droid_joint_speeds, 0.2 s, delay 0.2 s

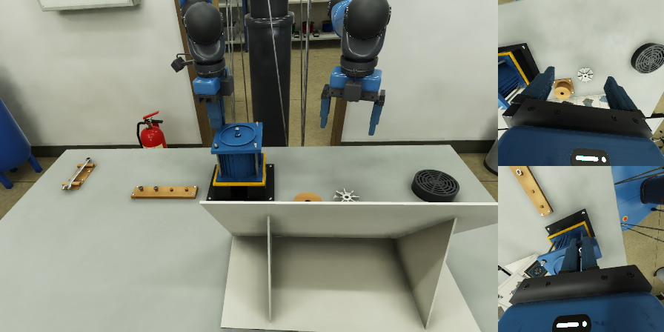R joints -14 0 105 0 -105 -62, 421 -132 164, -1 -1 -100, -97 24 0, 10. L joints -7 5 101 0 -105 -13, 459 171 169, 0 0 -100, 34 94 0, 94. Torso joints 840. Camera 1042 -4 525, -78 -7 -63, -5 100 -6

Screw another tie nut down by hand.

[0.00, -0.02, 0.02, 0.01, 0.00, 0.90, 0.90, 0.00, 0.00, 0.00, 0.00, 0.00, 0.00, 0.00, 0.000]
